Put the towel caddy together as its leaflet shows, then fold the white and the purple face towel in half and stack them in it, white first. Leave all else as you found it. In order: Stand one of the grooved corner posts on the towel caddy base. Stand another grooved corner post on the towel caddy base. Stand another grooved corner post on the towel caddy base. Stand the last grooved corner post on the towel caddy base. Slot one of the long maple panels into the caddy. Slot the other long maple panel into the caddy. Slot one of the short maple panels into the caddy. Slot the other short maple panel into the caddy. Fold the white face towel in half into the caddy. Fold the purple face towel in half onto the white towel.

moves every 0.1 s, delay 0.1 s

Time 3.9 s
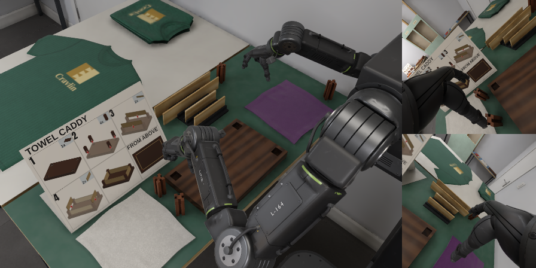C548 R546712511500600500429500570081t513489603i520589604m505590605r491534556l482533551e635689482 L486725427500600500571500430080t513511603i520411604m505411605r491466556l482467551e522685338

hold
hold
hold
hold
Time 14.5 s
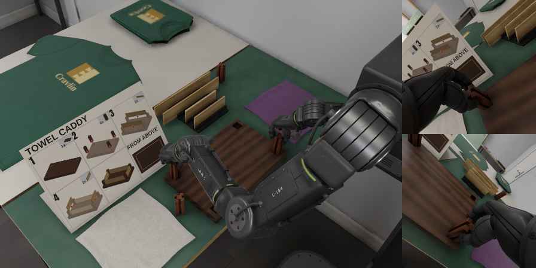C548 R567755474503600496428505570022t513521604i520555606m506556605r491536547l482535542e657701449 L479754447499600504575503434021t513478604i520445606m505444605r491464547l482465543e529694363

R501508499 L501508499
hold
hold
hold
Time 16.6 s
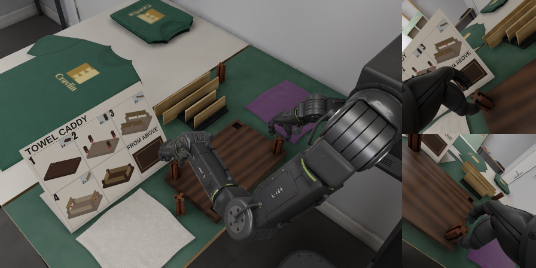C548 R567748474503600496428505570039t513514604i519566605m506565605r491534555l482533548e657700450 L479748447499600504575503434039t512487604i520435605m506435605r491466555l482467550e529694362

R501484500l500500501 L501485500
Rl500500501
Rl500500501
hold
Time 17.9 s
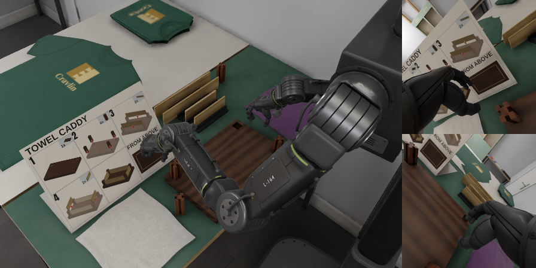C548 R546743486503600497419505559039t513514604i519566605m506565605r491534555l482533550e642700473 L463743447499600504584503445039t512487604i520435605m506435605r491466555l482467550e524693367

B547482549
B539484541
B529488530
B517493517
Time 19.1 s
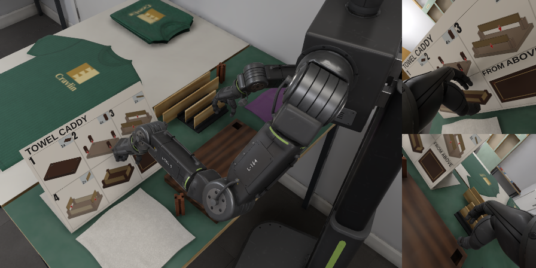C548 R521743495504600497411505546039t513514604i519566605m506565605r491534555l482533550e615700499 L445743444498600504591503459039t512487604i520435605m506435605r491466555l482467550e517693375

hold
hold
hold
R500500500
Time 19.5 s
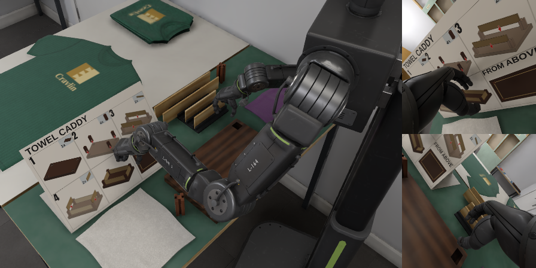C548 R521743494504600498411505546039t513514604i519566605m506565605r491534555l482533550e615700499 L446743443498600504591503459039t512487604i520435605m506435605r491466555l482467550e517693375

R501500501t500497500i500502500m500503500 L502499499t500503500i500498500m500497500
R501500507t500494500i500505500m500506500 L508500495500505500500t500505500i500495500m500495500
R502500516 L516500489500511500500t500505500
R502502531500501501500 L524501484499517500500
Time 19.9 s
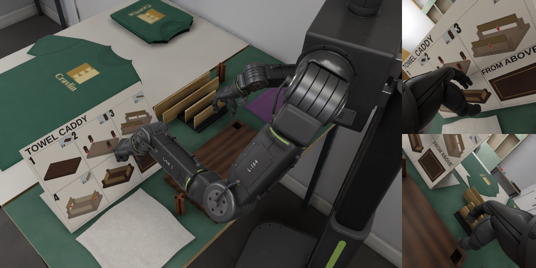C548 R521743496504600497411505546046t513510604i519569605m506568605r491534555l482533550e615700500 L447743442498600504590503456045t512490604i520432605m506431605r491466555l482467550e517693374

R502503543 L529501481499521500500
R501503554501502501500 L532502479499523500500
R501503559 L533502478499524500500
R501504561501502501500 L533502478499524500500
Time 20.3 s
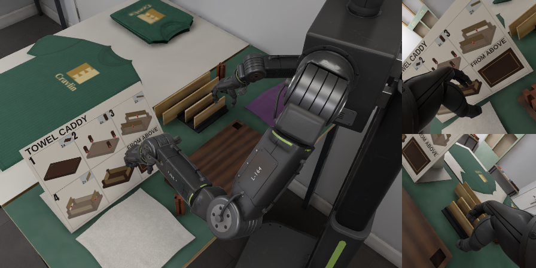C548 R521744511503600498412504547050t513508604i519570605m506570605r491534555l482533550e616698507 L457744436498600502576503435049t512492604i520430605m506430605r491466555l482467550e519690361

R501504562501502501500 L532502478499524499500
R501504562501502501500 L532502478499523499500
R501504562501502501500 L532502477499523499500
R501503562 L533502477500523499500
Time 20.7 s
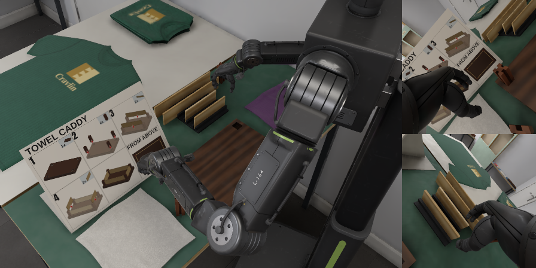C548 R521746533502600498413503549050t513508604i519570605m506571605r491534555l482533550e616693517 L468745428499600501555502416049t512492604i520430605m506430605r491466555l482467550e518683348

R502503562501502501500 L533502478500524499500
R502504562501502501500 L532503478499524499500
R502504561501502501500 L531504479499523500500
R501503558501502501500 L524508483499518500500
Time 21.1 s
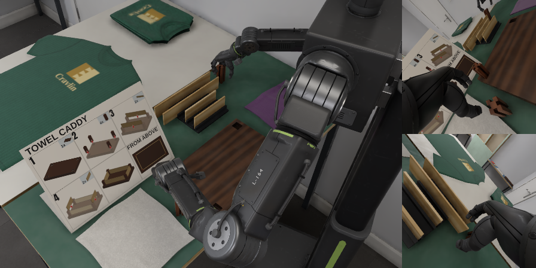C548 R522748555502600499414502550050t513508604i519570605m506571605r491534555l482533550e613688525 L479745421499600501529501404049t512492604i520430605m506430605r491466555l482467550e517673338

R502503554 L517512488500512499500
R501502543501501501500 L509511493500506499500
R501501531501501501500
R501500517
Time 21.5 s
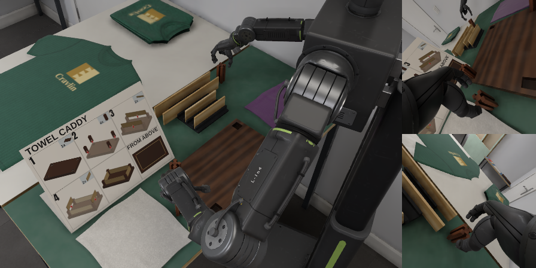C548 R522749573501600499414501552050t513508604i519570605m506571605r491534555l482533550e607684532 L484749417499600500515500401049t512492604i520430605m506430605r491466555l482467550e516669336

hold
hold
hold
L501500500
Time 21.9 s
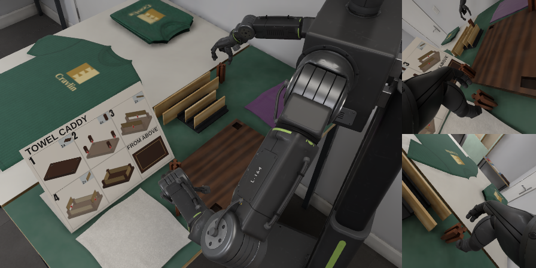C548 R522749576500600500415501552050t513508604i519570605m506571605r491534555l482533550e606683533 L484749416500600500515500401049t512492604i520430605m506430605r491466555l482467550e516669336

hold
hold
L501500500
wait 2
R500506499 L501506500
R500513499t500504500i500497500m500498501 L501513500t500496500i500503500m500502500
R501519499i500499500m500499500 L501519500i500502500m500501500
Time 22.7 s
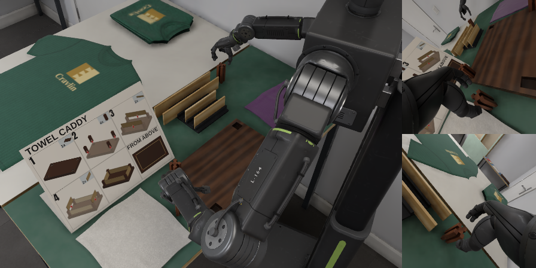C548 R522750576500600500415500552050t513508604i519570605m506571605r491534555l482533550e606683533 L484750417500600500515500401049t512492604i520430605m506430605r491466555l482467550e516670336

R501521500t500509500i500497500m500497500r500500499l500500499 L501521500t501491500i500504500m500503500r500500499l500500499
R501520499t500501500i501500500m500499500r501500500l500499500 L501521500t500499500i500501500m500500501r501500500l501500500
R501517500t500504500i500497500m500497500l500500499 L501518499t500495500i500503500m500503500r500500499
Rt500498500i500498500m500498500r500500501l500500501 L501511499t500502500i500501500m500501500r500500501
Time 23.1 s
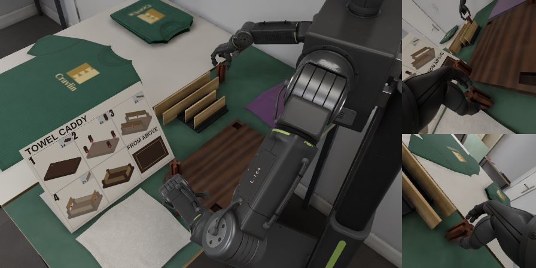C548 R522757576500600499415501552041t513514604i520568605m506568605r492534555l482533549e602685531 L484757417500600500515500401040t513486604i520433605m506432605r492466555l482467550e516674339

R501505499 Lt500502500
Li500499500
Rt500502500i500497500m500498500 Lt500498500i500502500m500503500
R501499500t500505500i500495500m500495500 Lt500495500i500505500m500505500
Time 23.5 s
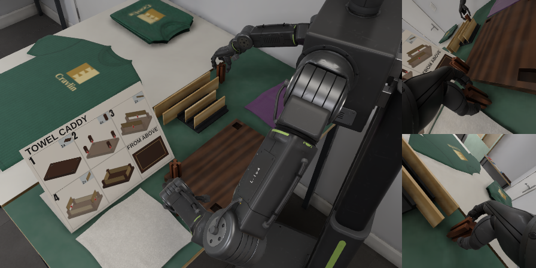C548 R522760576500600500415501552041t513513604i520566605m506566605r492534556l482533550e601685530 L484760417500600500515500401041t513487604i520434605m506433605r492466556l483467550e517675340

Ri500495500
Rt500504500i500495500m500495500 Lt500496500i500504500m500505500
Rt500504500i500495500m500495500 Lt500496500i500504500m500505500
Rt500504500i500495500m500495500 Li500504500m500505500
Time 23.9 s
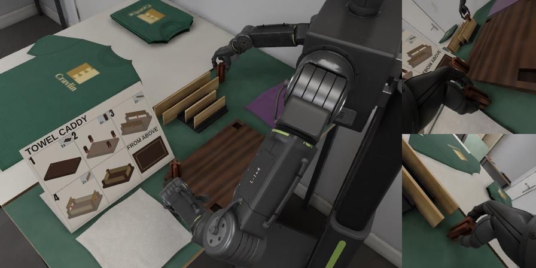C548 R522760576500600500415501552031t513517604i520561605m506561605r492534556l482533550e601685530 L484760417500600500515500401031t513483604i520439605m506438605r492466556l483467550e517675340

Rt500504500i500494500m500495500 Lt500496500i500504500m500505500
Rt500504500i500494500m500495500 Lt500496500i500504500m500505500
Rt500501500i500499500m500499500 Lt500501500i500504500m499500500
Rt500507498i500497499m500499499r500500499l500500499 Lt500496499i500501500m500501499r500500499
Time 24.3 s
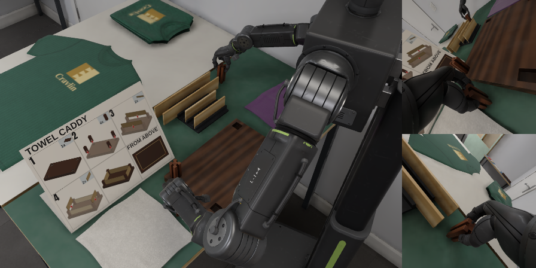C548 R522760576500600500415500552025t513519605i520556606m506556605r492534556l482533550e601685530 L484760417500600500515500401024t513480605i520443605m506443605r492466556l483467550e517675340

Rt501513497i499495498m499497498r500500497l500500498 Lt501490497i499502499m500503498r500500498l500500498
Rt501515496i499493498m499495498l501500498 Lt501484496i499504499m500506498r500500497
R501498499t501513497m499494498l501500498 L501498500t501487497l500500498
R501491499t501513497i499492498m500493498r500500498l501501498 L501491500500496500500i499506498m500507498r500500498l500500498
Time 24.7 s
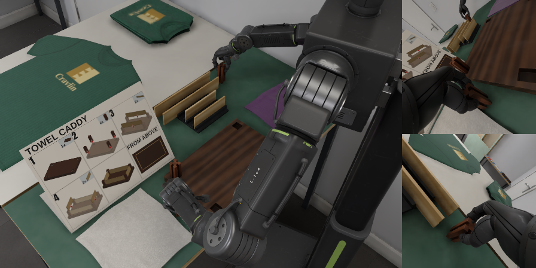C548 R522760576500600500415501552023t513521604i520556606m505557605r492534554l482533549e601685530 L484760417500600500515500401023t513478604i520443605m505443605r492466554l482467549e517675340

R501481500500501500500r500500498 L502483499500492500500i499507498r500500498
R501466500500502500500r500500498l500500498 L506476499500487500500r500500498l501500498
R501454497500503501500e520489511 L511472499500483500500r500500498
R504452485500504501500r500500498l500500498 L520476500500480500500
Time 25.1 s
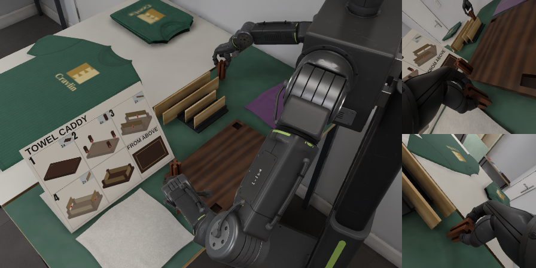C548 R522754576501600500415501553022t513521604i520556606m505556605r492534552l483534547e604684531 L485756417500600500523500403022t513478604i519443605m506444605r492466552l482467547e519674337

R506458470500505500500 L528483499500479500500m499506498r500500498l500500498
R509473454500505500500 L535491499500479501500
R510486444500505500500r500501498l500501498 L540496498500479501500
R511496438499504500500 L543499497500479501500i500506499r500499498l500499499
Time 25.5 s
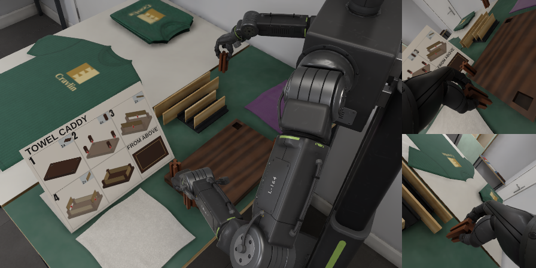C548 R523740568500600500418500558022t513521604i520556605m505556605r492534550l482534545e613682532 L493749417500600500546500411022t513478604i519443605m505444605r492467550l482467545e531676333

R512499437499504500500 L543500497500479500500
R512500436499504500500 L539502498500481500500
R512500436500504500500t502514497r500501499l500501499 L532503498500485500500
R511500436500504500500 L521505499499491500500
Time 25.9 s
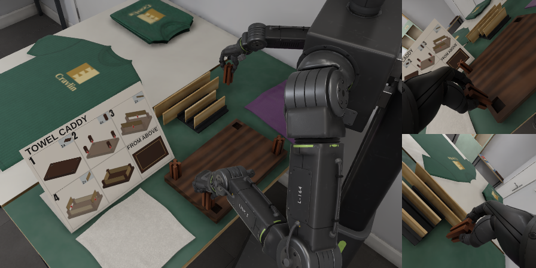C548 R527739546500600500421500562022t513521604i520556605m505556605r492535548l482534543e621688523 L508748416500600501566501425022t513478604i520443605m505444605r492466548l482466544e554682334

R511500436500504500500 L510505499
R511500436499504499500 L503505500
R511501438499504499500e508513464 L501504500500500500500
R511509442499504500500e507511464
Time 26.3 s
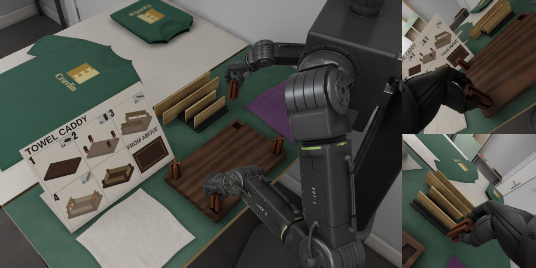C548 R531739524500600500425499566022t513521605i520556606m505556605r492536547l482535542e625694510 L513750416500600500572500431022t513478604i520443605m505444605r492466548l482466544e563684337

R510517449500503500500e506510466 L501501500
R507525464500502500500e503507473 L501501500
R504527480
R502522492
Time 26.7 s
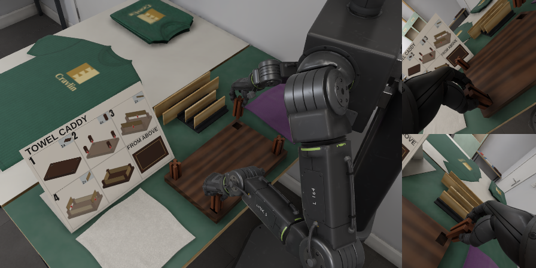C548 R534744506500600500427500569022t513521605i520556606m505556605r492536547l482535542e627697499 L513751416500600500572500431022t513478604i520443605m505444605r492466548l482466544e564684337

R501514498
R500507500
R500503500
R500502500
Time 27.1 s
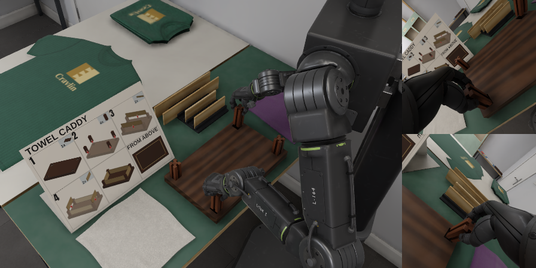C548 R535750504500600500428500569022t513521605i520556606m505556605r492536547l482535542e627698496 L513751416500600500572500431022t513478604i520443605m505444605r492466548l482466544e564684337

hold
hold
hold
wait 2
R501500501
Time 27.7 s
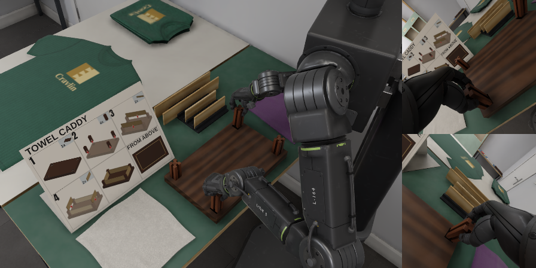C548 R535750504500600500428500569022t513521605i520556606m505556605r492536547l482535542e627698496 L513751416500600500572500431022t513478604i520443605m505444605r492466548l482466544e564684337

hold
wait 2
R499500502498499498500 L499501500501502500500
R497500504496498497500 L498503501502503500500
R497502504 L498505501502503500500
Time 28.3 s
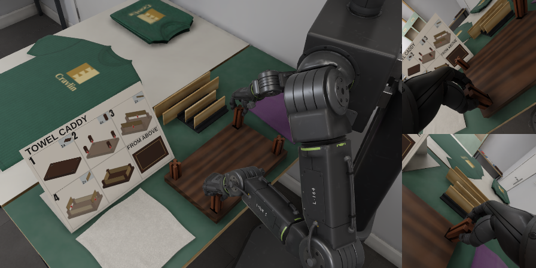C548 R535751504501600499427501569022t513521605i520556606m505556605r492536547l482535542e627698497 L513751416500600500572500430022t513478604i520443605m505444605r492466548l482466544e563684337

R498505502 L499506501
R500506501 L500508500
R501507500 L501510499
R501508500 L501512500
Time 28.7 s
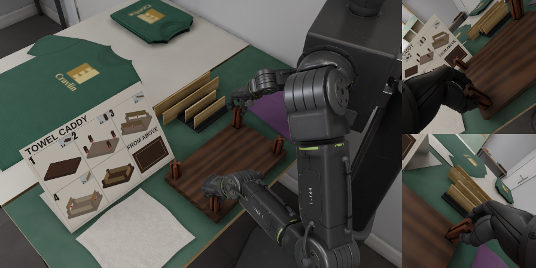C548 R534752505503600496426504568022t513521605i520556606m505556605r492536547l482535542e625698498 L512753416500600502570502429022t513478604i520443605m505444605r492466548l482466544e561684336

R501511499t500514496m500495498r499501500 L501512500
R500512500 L501509500
R501513500
hold
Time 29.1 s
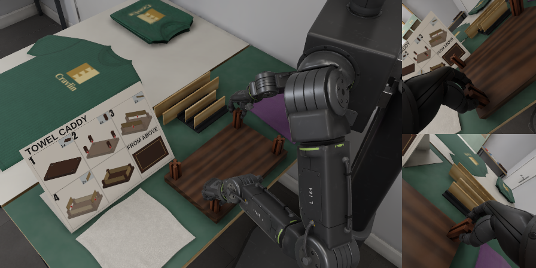C548 R534756505503600497426504568022t512522604i520556606m506556605r491536547l482535542e625698497 L512757416500600502570502429022t513478604i520443605m505444605r492466548l482466544e562685338

R500504500
hold
hold
hold
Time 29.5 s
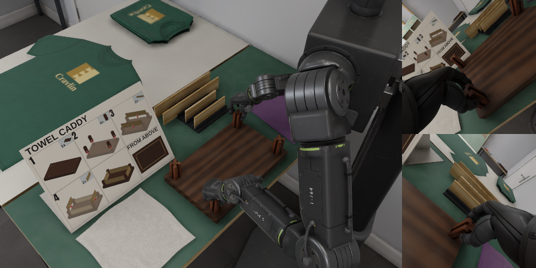C548 R534757505502600496426504568022t512521604i520555605m506556605r491536547l482535542e624698497 L512757416500600502570502429022t513478604i520443605m505444605r492466548l482466544e562685338

R501502500t501507498i500496499m500497499 Lt500494499i500503499m500503499
Rt500501500i500501500m500500501 Lt501500500i500501500m500501500
Rt500499500m500501500 Lt500501500i500499500m500499500
Rt500499500i500502500m500502500 Lt500502500i500498500m500498500
Rt500498500i500502500m500502499 Lt500502500i500497500m500497500
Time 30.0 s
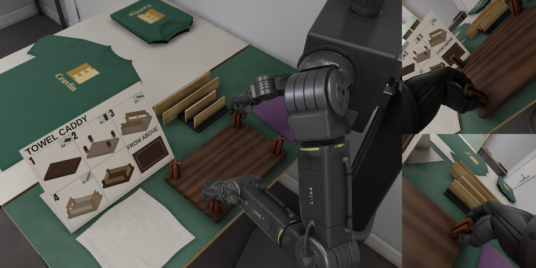C548 R534758505503600496426504568025t512519604i520557606m506557605r491536547l482535542e624698497 L512758416500600502570502429025t513480604i520442605m505443605r492466548l482466544e562685338

Rt500498500i500503500m500503500 Lt500502500i500497500m500497500
Rt500493500i500508500m500507500r500498502l500499503 Lt500506500i500494500m500494500r500500502l500501502
Rt500494500r500499502l500499502 Lr500501503l500502502
Rt500497500i500505500r500498505l501498505 Lm500496500l500501504
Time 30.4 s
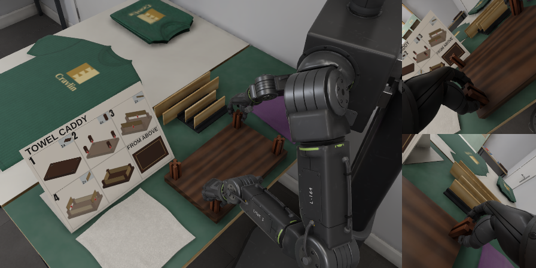C548 R534758505503600496426504568034t512515604i520562606m506562605r491535548l482535544e624698497 L512758416500600502570502429033t513484604i520437605m505438605r492466549l482466544e562685338

Rr500500504l500499502 Lr500500505
R500496501r500499503l501499504 L500496500l500500502
R500488501r500500502l500499503 L500489500l500500501
R500478500 L500479500r500500502l500500501
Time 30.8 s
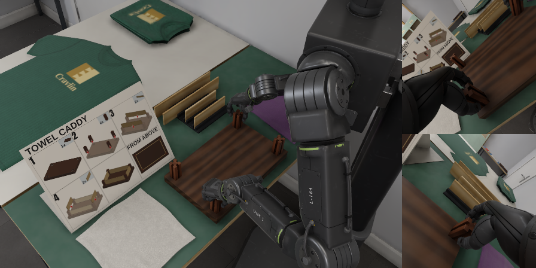C548 R534757505503600496426504568039t512514604i520565606m506565605r491534553l482533548e624698497 L512757416500600502570502429038t513487604i520435605m505435605r492466554l482467548e562685338

R501468500r500500502e503497508 L501469500l500500501
R501466500 L501467500l500500502
R501470500l501500501 L500471500
R500480500r500500501 L500480500
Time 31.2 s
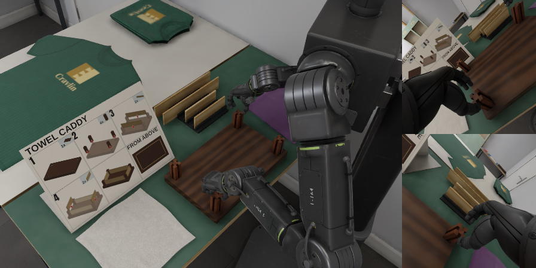C548 R534747505502600497426504568039t512514604i520565606m506565605r491534555l482532549e626698499 L512747416500600502570502429039t513487604i520435605m505435605r492466555l482467549e561682335

R500489500
hold
hold
hold
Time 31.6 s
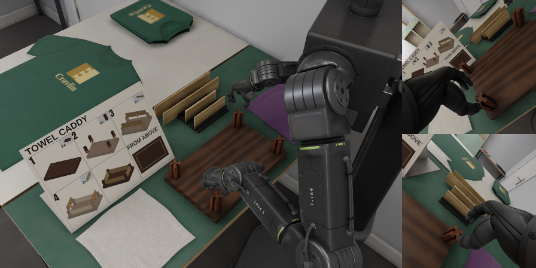C548 R534743505503600496426504568039t512514604i520565606m506565605r491534555l482532550e626697500 L512743416500600502570502429039t513487604i520435605m505435605r492466555l482467550e561681333

hold
Lt500502501i499496501m500498501r500500501
Lt499510501i499488501m500492501r499501511l501502505
Lt500518500i498482500m499484501r498491533l501500522
Lt500520499i498483499m498479500r497461545l498479539
Lt500515498i498489499m498483499r498446535l494453534
Lt500508498i499493498r499457515l494449516
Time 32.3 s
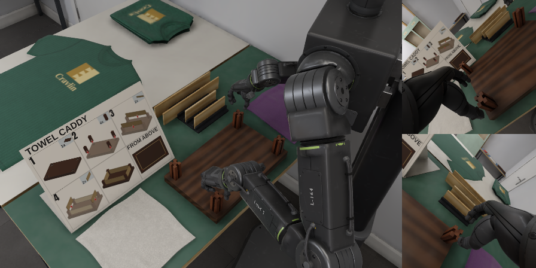C548 R534743505503600496426504568039t512514604i520565606m506565605r491534555l482532550e626697500 L512743416500600502570502429071t513503605i519418606m504420607r490459588l483467573e561681333

Lm500496499r501476501l496463497
Lr500490498l500487495
Lr500494499l500493496
hold
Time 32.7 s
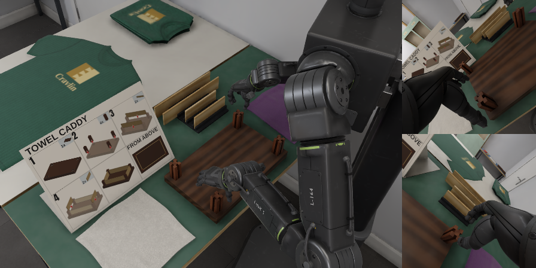C548 R534743505503600496426504568039t512514604i520565606m506565605r491534555l482532550e626697500 L512743416500600502570502429080t513510603i517414605m503411605r490413603l477416588e561681333

hold
hold
Rt500498501i500503501m499501501
Rt500491501i499510501m499507501r500497508l500499503
Rt500483500i498515500m499516501r499505529l501500519
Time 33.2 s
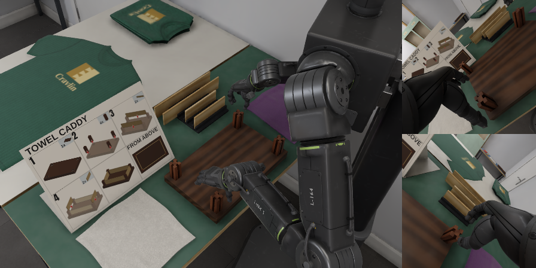C548 R534743505503600496426504568040t512513605i520566606m506565605r491534555l482532550e626697500 L512743416500600502570502429080t513510603i517414605m503411605r489410602l477412586e561681333

Rt500479498i498520498m498521500r497532545l498518537
Rt500484498m498518499r497555537l493546535
Rr497551518l493554517
Rr501526502l496536501
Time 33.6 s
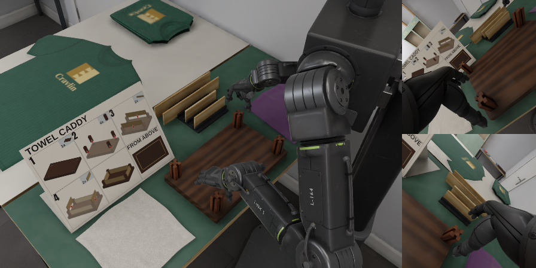C548 R534743505503600496426504568081t512493604i518587605m504585606r488559600l480547587e626697500 L512743416500600502570502429080t513510603i517413605m503411605r489410602l477412586e561681333

Rr501511499l500518494
hold
Rl500504498
hold
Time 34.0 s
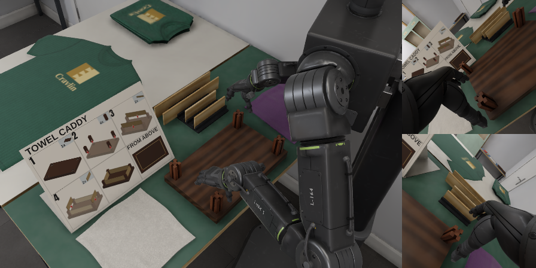C548 R534743505503600496426504568081t512490603i518589604m503589605r489589603l477587586e626697500 L512743416500600502570502429080t513510603i517413605m503411605r489410602l477412586e561681333

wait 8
R494500505t500503501i500496501m500496500r500496500l500497501
R486501511500499500500t500509501i500491501m500490500r500491500l501493504
R474501520500498500500t500511501i500488501m500488500r500489500l501492504
R465502527500498500500t500512500i500488500m500488500r500489500
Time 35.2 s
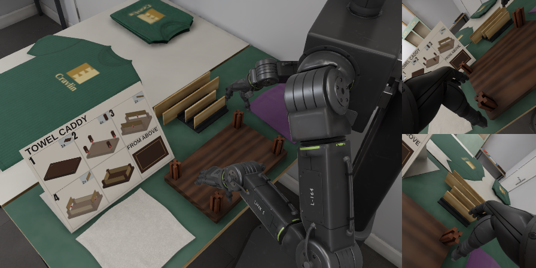C548 R532743506503600497426504567079t512493604i518584605m503585605r489586603l476585587e624698500 L512743416500600502570502429080t513510603i517412605m503411605r489410602l477412586e561681333

R458502533500498500500t500511500i500489500m500488500r500489500l500493503
R454502536500497500500t500511500i500489500m500488500r500489500l500490502
R453501538500497500500t500513500i500489500m500488500r500489500l500489501
R452501538500497500500t500511500i500489500m500489500r500488500l500488500
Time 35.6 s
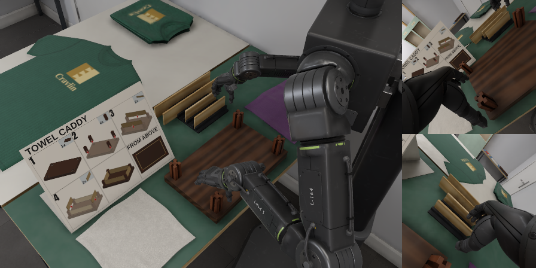C548 R518744517504600497424505565050t512507605i518570606m503570605r489572603l477575592e611699505 L512743416500600502570502429080t513510603i517412605m503411605r489410602l477412586e561681333

R453501537500497501500t500509500i500495500m500495500r500495500l500490500e452491519
R453501537500497501500t500503500i500496500m500496500r500494499l500495500
R453501538t500503500l500497500
R454502537500498501500t501503499i500496499r500497500
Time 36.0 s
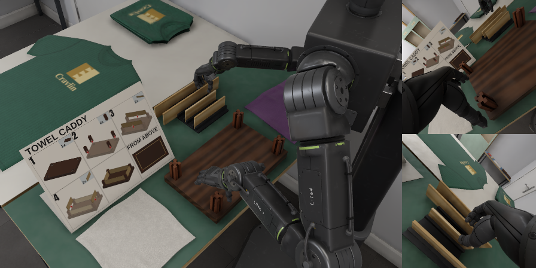C548 R501745530504600496422506562029t512518605i518560606m503561605r489562602l477562592e593696512 L512743416500600502570502429080t513510603i517412605m503411605r489410602l477412586e561681333

R458509533501498501500t500501500i500499500
R466517527501498501500
R479521517 L502499500
R490519508
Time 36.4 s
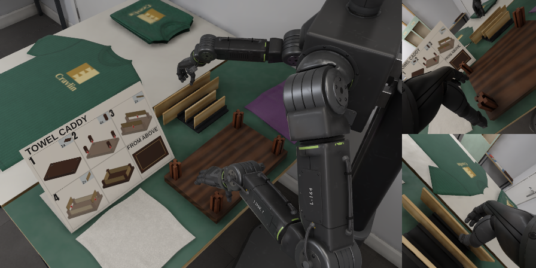C548 R486748542504600496420506560026t513520604i518558605m503559605r489559602l477561592e576690515 L512744416500600502570502429080t513510603i517412605m503411605r489410602l477412586e561681333

R498513503
R501506500
hold
hold
